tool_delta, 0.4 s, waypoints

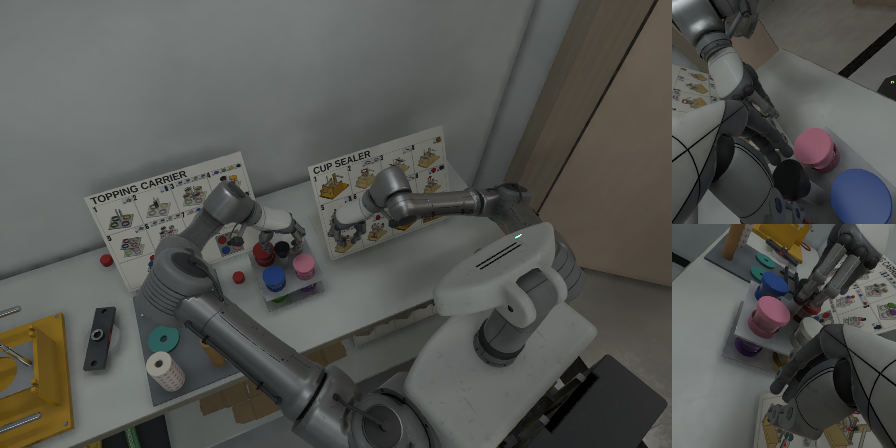R 26 1091 734, 0 100 0, -100 0 -9, 11, tips 16 37 134, 26 64 135, 7 64 135, -11 44 71. L -150 1040 680, -1 100 -1, -97 -2 -26, 50, tips 13 -17 134, 26 -83 136, 7 -83 135, -11 -45 65. Base. Camera 1203, -1 81 59, 100 1 0

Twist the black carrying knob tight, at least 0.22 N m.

R500500500500500500501t500499500r500500500 L499499498502501395499t500499500i500500500m500500500r500501505 B500500500
